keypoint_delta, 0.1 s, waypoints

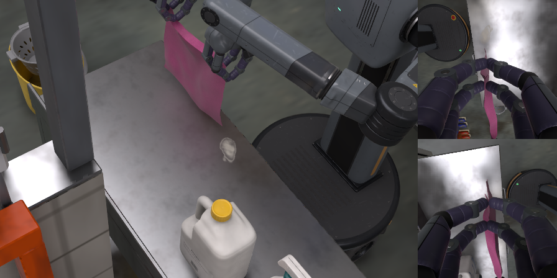R -3 1319 1319, 0 100 0, 88 0 48, 0, tips 21 -7 175, 22 12 175, -22 6 174, -22 -7 174. L 134 1318 1125, 0 100 0, -87 0 -49, 0, tips 22 5 177, 22 -8 177, -22 -11 176, -22 6 176. Camera 2453, 6 82 57, 100 -7 0

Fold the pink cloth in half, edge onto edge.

R500500500500501500500501500t501523487i500466481m500468480r500531481 L500501500495499498503499502t500473484i500539476m500538477r500464476
